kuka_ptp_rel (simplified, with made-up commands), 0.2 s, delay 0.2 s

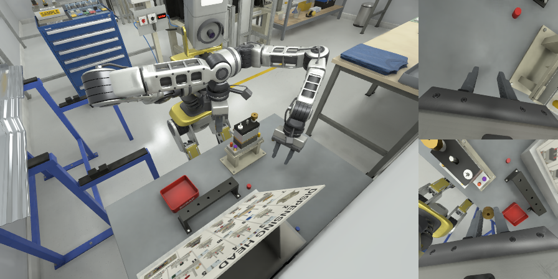R joints 135 41 -105 121 -53 87 14, 315 -132 246, 0 0 -100, 86 -51 0, 25. L joints 99 31 -106 97 -80 63 -12, 464 63 67, 6 -25 -97, -97 -25 0, 42. Torso joints 338. Base. Camera 722 -428 714, -58 36 -73, 57 82 -5

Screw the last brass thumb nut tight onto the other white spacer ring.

R: PTP_REL {A1 -0.25, A2 -5.67, A3 -0.22, A4 -5.23, A5 0.83, A6 -0.77, A7 -0.18}
R: GRIP(15.4)
L: PTP_REL {A1 0.11, A2 0.01, A3 0.05, A4 0.06, A5 0.06, A6 0.09, A7 0.05}
SET_torso({t1 -0.8})
